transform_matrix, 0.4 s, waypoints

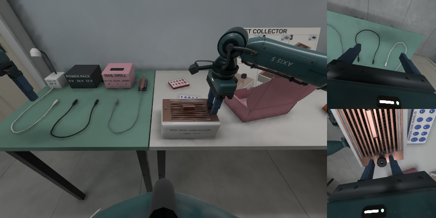R 467 -173 93, 1 0 -100, 100 1 1, 41. L 415 433 175, 0 0 -100, 0 100 0, 110. Base. Head 0 42. Camera 113 0 399, 74 0 -67, 0 -100 0
right matrix: -0.014 1.000 0.008 0.467 1.000 0.014 -0.002 -0.173 -0.003 0.008 -1.000 0.093; gripper: 0.041
left matrix: -1.000 -0.001 0.000 0.415 -0.001 1.000 0.000 0.433 0.000 0.000 -1.000 0.175; gripper: 0.110
base: 0.000 0.000 0.000
head: 0.000 0.734

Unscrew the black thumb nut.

right matrix: 0.827 0.562 0.010 0.468 0.562 -0.827 -0.009 -0.173 0.004 0.013 -1.000 0.093
head: 0.001 0.734
